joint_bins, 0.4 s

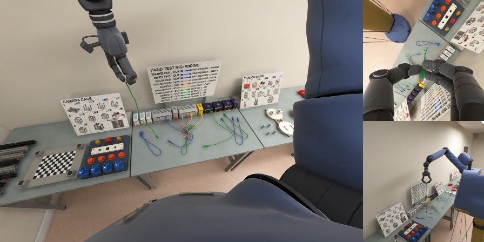R joints 131 12 -104 112 -70 35 161, 590 104 596, 0 0 -100, 87 50 0, 3, tips 0 -16 160, 15 6 158, -15 13 161. Torso joints 870. Base. Head -12 52. Camera 130 -19 878, 60 -13 -79, -21 -98 0

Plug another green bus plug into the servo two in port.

128 128 128 128 128 128 128 0 128 128 128 128 128 128 128 128 128 128 128 128 128 128 128
